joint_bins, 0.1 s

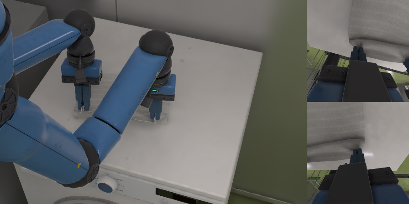R joints 13 18 93 0 -111 -27, 523 -323 908, 0 0 -100, 23 -97 0, 3. L joints -35 40 55 12 -104 50, 495 -134 907, -26 -6 -96, 23 -97 0, 6. Torso joints 726. Camera -246 -562 1820, 65 21 -73, 31 -95 1

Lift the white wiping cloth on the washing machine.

127 131 122 126 127 129 14 128 129 124 128 130 127 13 128
